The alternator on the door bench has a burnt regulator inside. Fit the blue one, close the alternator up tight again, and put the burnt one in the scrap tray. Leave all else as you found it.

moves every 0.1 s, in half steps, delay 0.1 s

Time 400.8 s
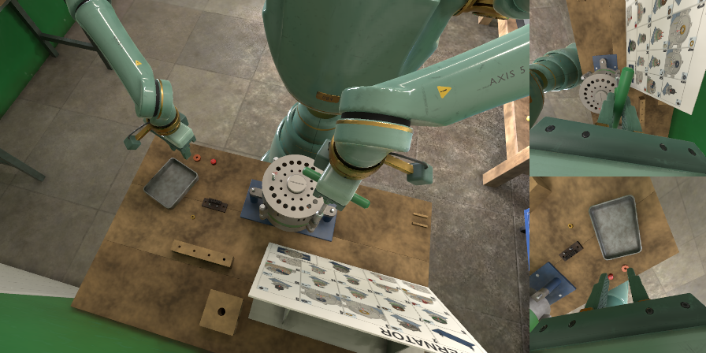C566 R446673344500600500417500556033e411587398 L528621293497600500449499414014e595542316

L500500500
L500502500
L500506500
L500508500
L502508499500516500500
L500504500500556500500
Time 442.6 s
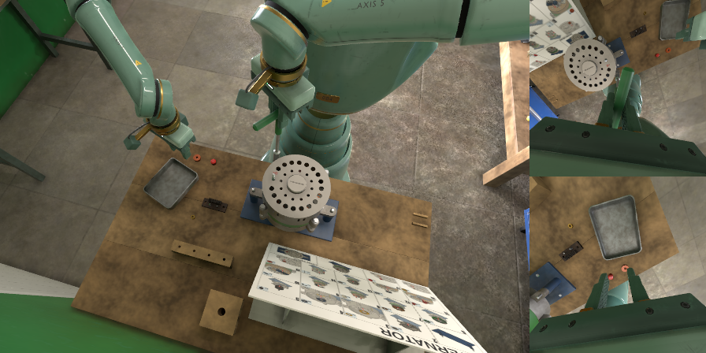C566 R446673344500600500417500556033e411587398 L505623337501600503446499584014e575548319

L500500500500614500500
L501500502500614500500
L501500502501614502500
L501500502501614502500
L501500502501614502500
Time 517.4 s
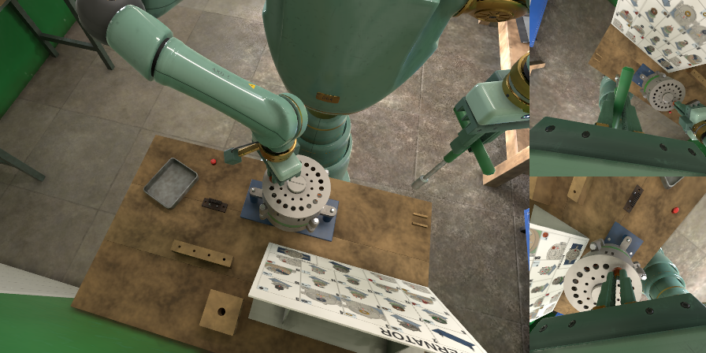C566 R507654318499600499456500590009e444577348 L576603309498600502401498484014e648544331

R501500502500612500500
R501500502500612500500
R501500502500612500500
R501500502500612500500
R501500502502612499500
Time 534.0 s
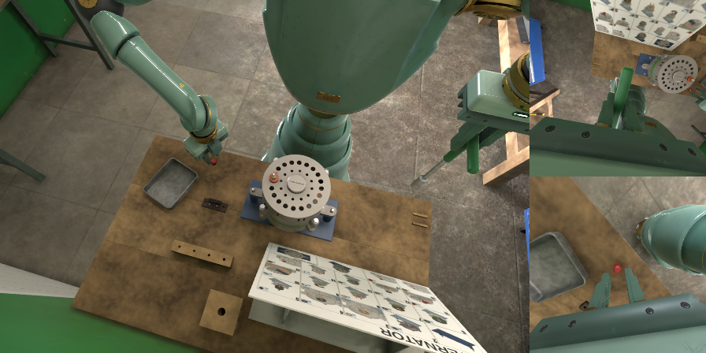C566 R462695350499600501569500573026e415604391 L576603311499600503403498524014e649552326

hold
R499512503500502500500
R498524504
R498530501
R499528498
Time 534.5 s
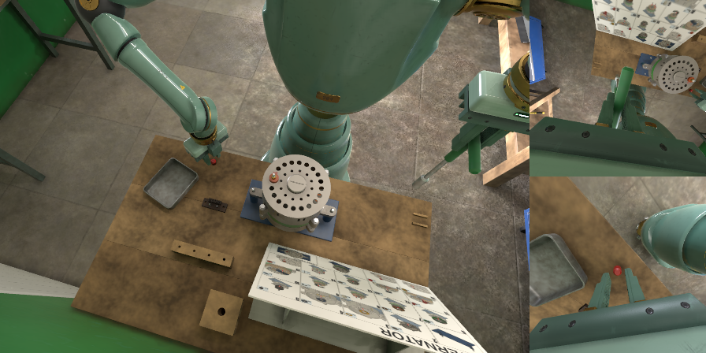C566 R462697350499600501570500572026e415605391 L576603311499600503403498523014e650552326

R499522498
R500514500
hold
hold
R499498503500500500482
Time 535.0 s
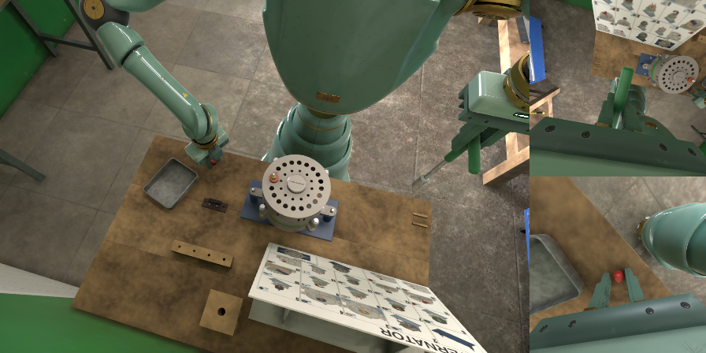C566 R462702350499600501569500572026e416608390 L576603310499600503403498523014e650552326

hold
R500500500
hold
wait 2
R501488502
R503472501
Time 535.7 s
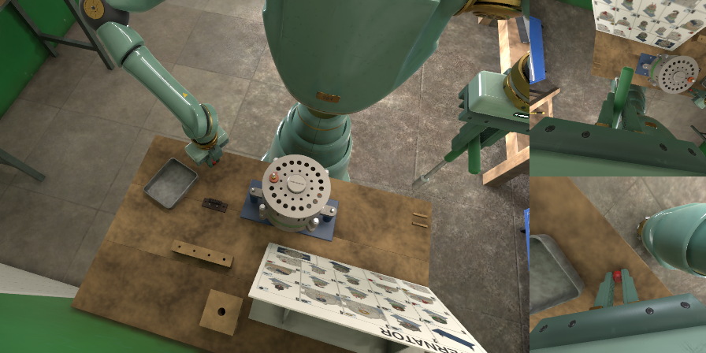C566 R462702350499600501569500572015e416608390 L576603310499600503403498523014e650552326

R511446491
R526428481
R543420468e504470462
R560422460
R565420457 L500498500
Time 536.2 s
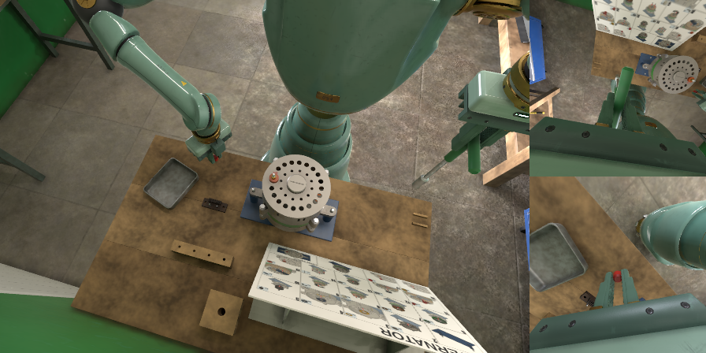C566 R467688346499600501570500572015e415602387 L576603311499600503403498523014e650552326

R563420460
R561420461
R560422460
R561424459
R563426458
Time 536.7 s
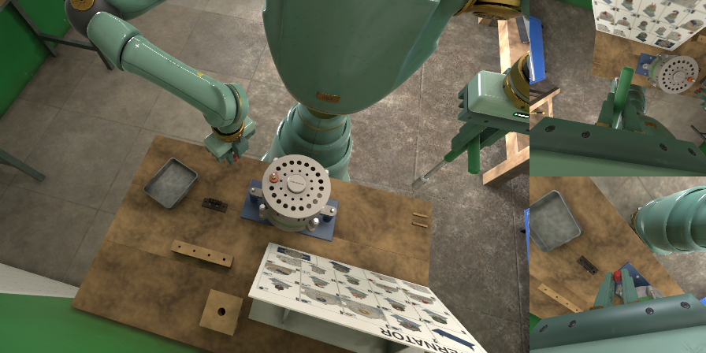C566 R483668335499600501570500572015e422596371 L576603311499600503403498523014e649552326

R565424457
R564426455
R562436456
R558452461499500498500
R539478473
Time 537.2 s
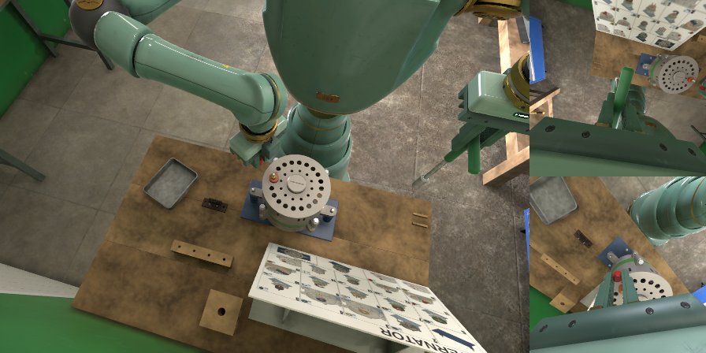C566 R499649324499600501570500572015e434587355 L576603310499600503403498523014e649552326

R519498485
hold
R500502500
hold
hold
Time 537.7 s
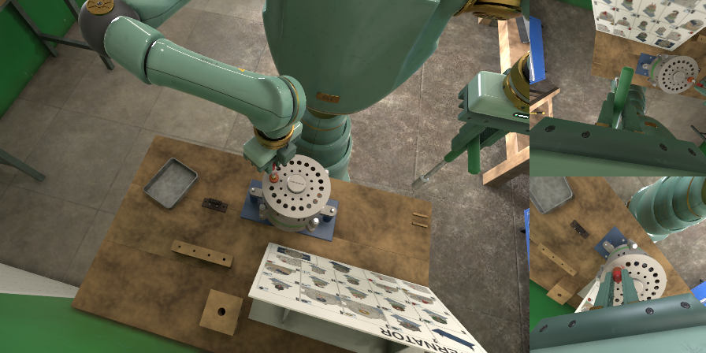C566 R505647320500600501569500572015e439586351 L576603310499600503403498523014e650552326

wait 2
R503502493
R506506487
R508510486
R505510490
hold
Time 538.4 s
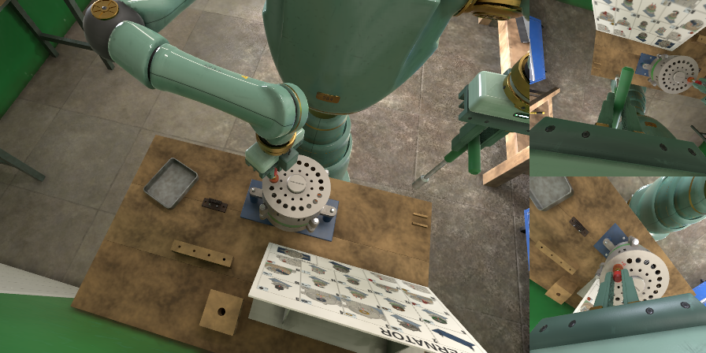C566 R506648317500600501570499572015e440587350 L576603310499600503403498523014e650552326

hold
R500498500
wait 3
R500500500
R500502500
R500506500
R501508502
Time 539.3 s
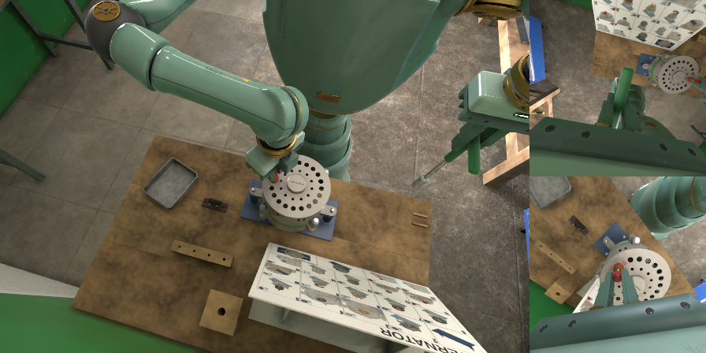C566 R506649317500600501569500572015e441587349 L576603310499600503403498523014e650552326

R501508502
R499510503
R499514503
R500516500
R500512500
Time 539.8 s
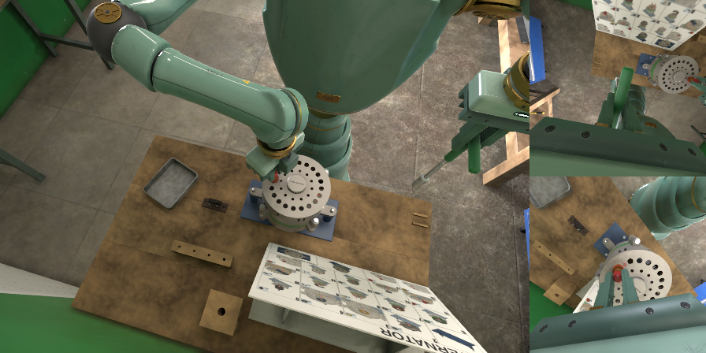C566 R506651317500600501569500572015e441588350 L576603311499600503403498523014e650552326

R500510500
R500512500
R499514498
hold
R499500498
hold
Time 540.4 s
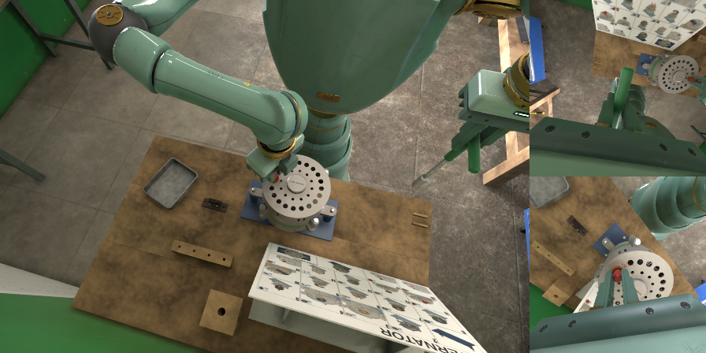C566 R506652317500600501569500572015e441589350 L576603311499600503403498523014e650552326

hold
R500500500
hold
hold
hold
hold
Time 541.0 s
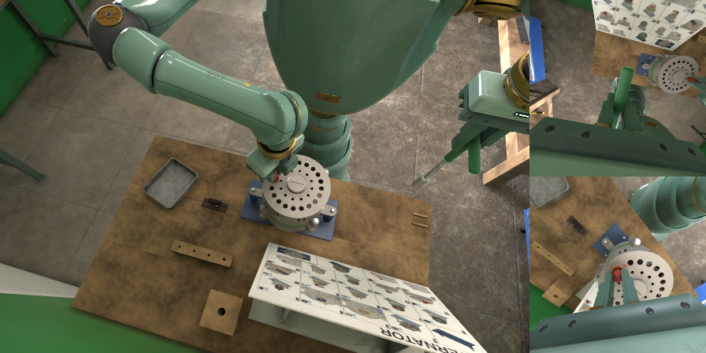C566 R506652317500600501569499572015e441589349 L576603311499600503403498523014e650552326

R499498498
hold
hold
hold
hold
hold
hold
R499496498
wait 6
R500500500
hold
hold
hold
R500500500500500500514
R500500500500500500511
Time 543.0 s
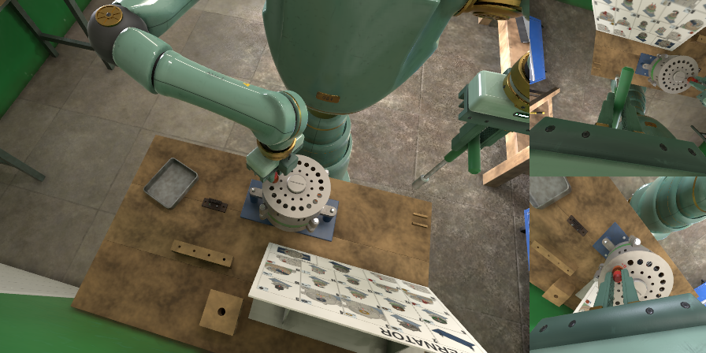C566 R506652317500600501569499572015e441589350 L576603311499600503403498523014e650552326

hold
hold
R499494503
R500482500
R493472500500498500512
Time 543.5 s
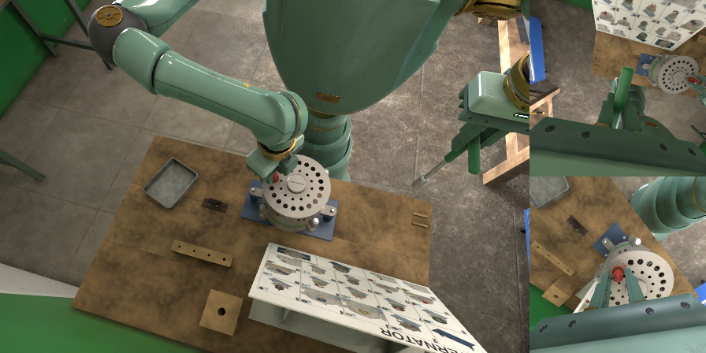C566 R506652317500600501569499572026e441589350 L576603310499600503403498523014e650552326

R478466499500496500500
R454468498500492500500
R426484499500484500500
R410508500500480500500
R416536501500478500500
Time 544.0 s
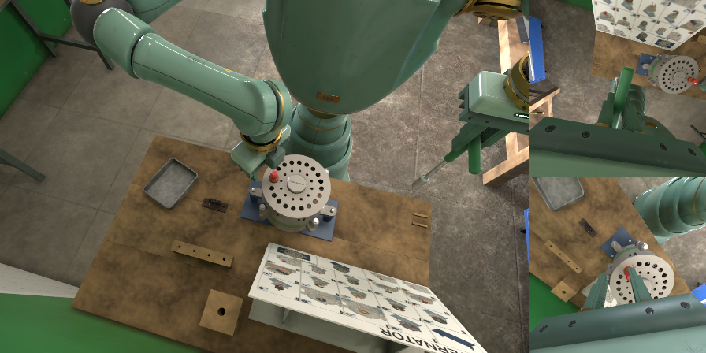C566 R497645317500600501565500576038e435584355 L576603310499600503403498523014e650552326

R427558501500478500500
R442572501500478500500
R448580500498478501500
R454588498498478501500
R458592498500478500500
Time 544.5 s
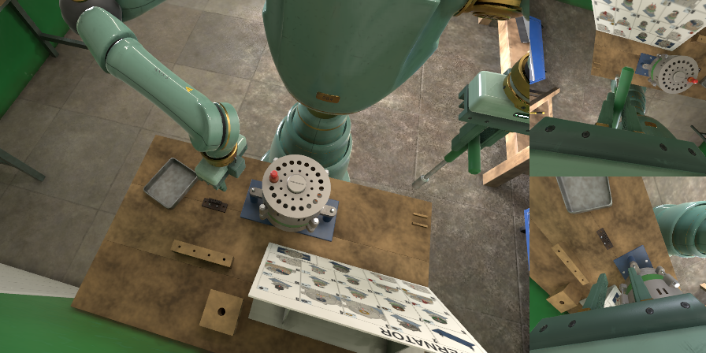C566 R479660317500600501548499588038e426589364 L576603310499600503403498523014e650552326

R462596500500478500500
R463596502498478501500
R465590501498480501500
R471578502498484501500
R479554501498488501500
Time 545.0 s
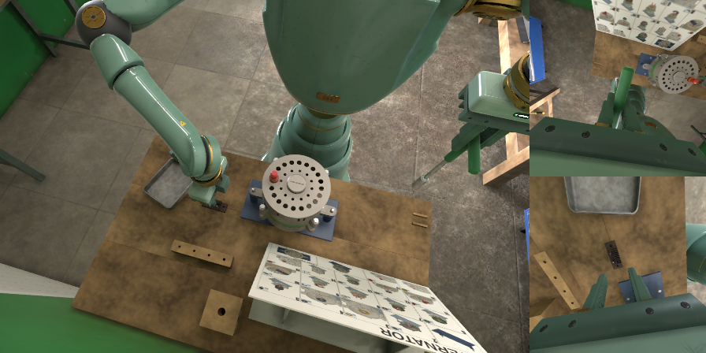C566 R469685317499600501530499595038e426601367 L576603310499600503403498523014e650552326

R488530500
R496512500500498500500
hold
hold
hold
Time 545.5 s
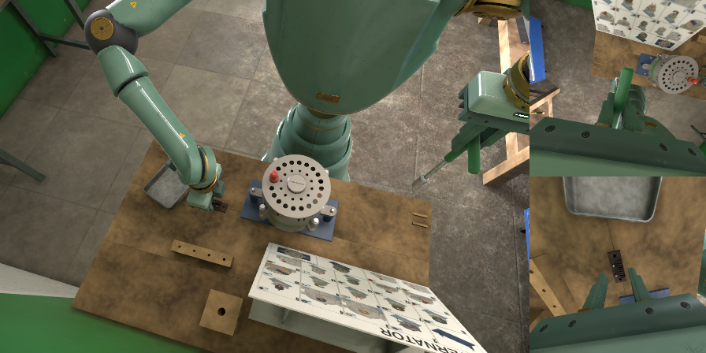C566 R466693317499600501524499597038e427604367 L576603310499600503403498523014e650552326

hold
R501510502
R503520501
R503528501
R502530499
R500530500
R500526500
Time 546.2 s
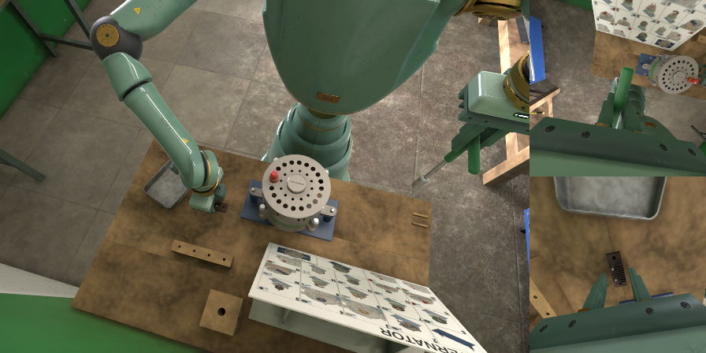C566 R466698316499600501524499597038e428608367 L576603310499600503403498523014e650552326

R500518500
R503510501
R500504500
hold
hold
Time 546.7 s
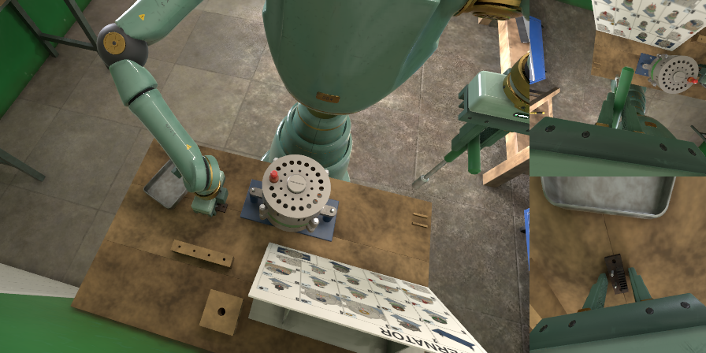C566 R466703316499600501524499597038e430610366 L576603310499600503403498523014e650552326

R501498502500500500477
hold
hold
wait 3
R500490500
R498478501
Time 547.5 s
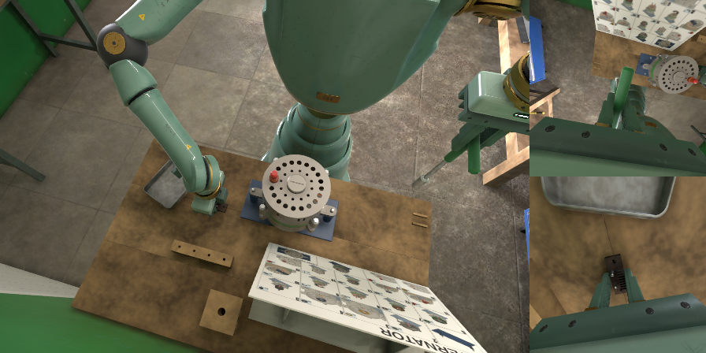C566 R466703316499600501524499597024e430610366 L576603310499600503403498523014e650552326

R486460509
R471448518
R447456529
R426472537500500500500
R416486544
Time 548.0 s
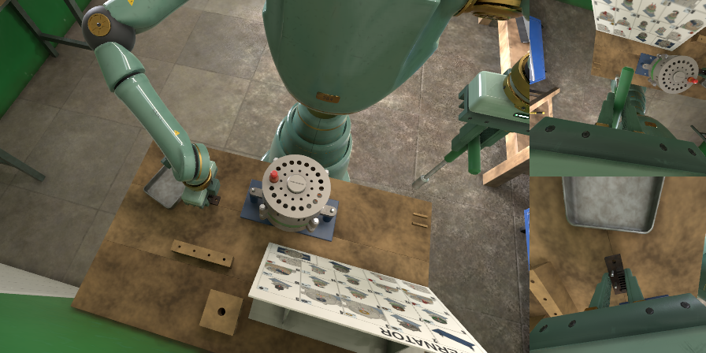C566 R460693319499600500524500597024e423604372 L576603310499600503403498523014e650552326

R415490545
R418494542500500500500
R427496534
R445498525
R466500517
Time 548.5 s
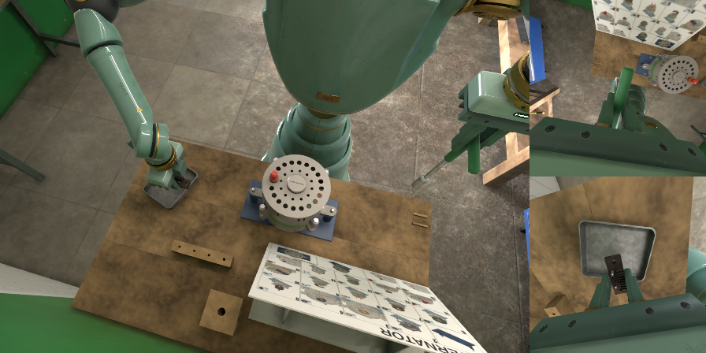C566 R439691330499600500524500597024e415599387 L576603311499600503403498523014e650552326

R484500508
hold
hold
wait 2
R500510500
R500522500
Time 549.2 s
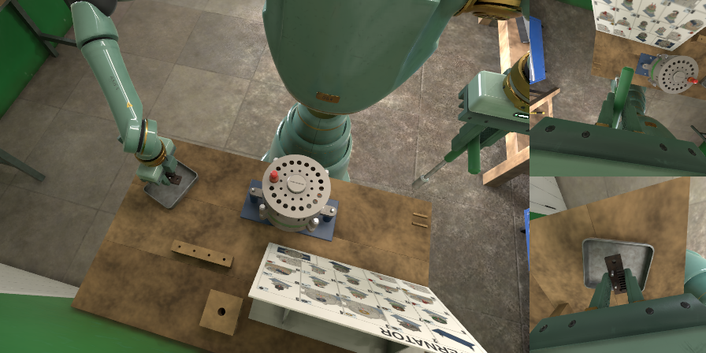C566 R435691332499600500524500597024e414599390 L576603310499600503403498523014e650552326

R500532500
R499536498
R499532498
R499526498
R500516500
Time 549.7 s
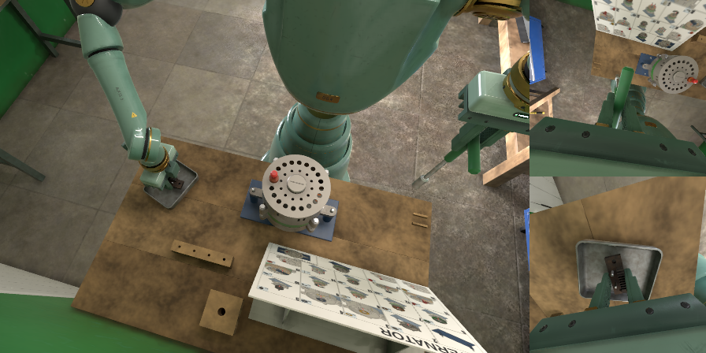C566 R434699332499600500524500597024e415603388 L576603310499600503403498523014e650552326

R501510502
hold
hold
hold
R500500500500500500515
R500500500500500500514
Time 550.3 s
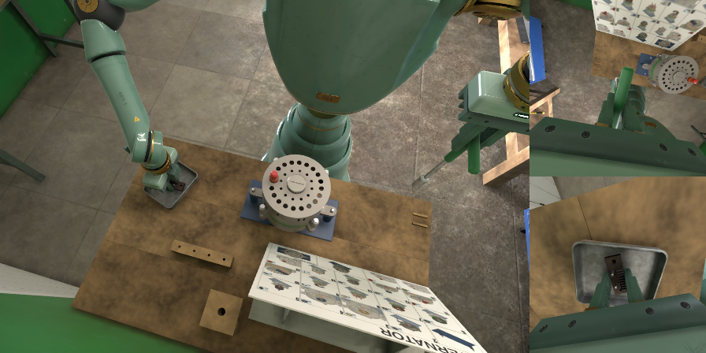C566 R434702331499600500524500597024e416604387 L576603310499600503403498523014e650552326

hold
hold
R498490501 L488498503
R498476501 L467498507
R500462500499500498500 L440498510
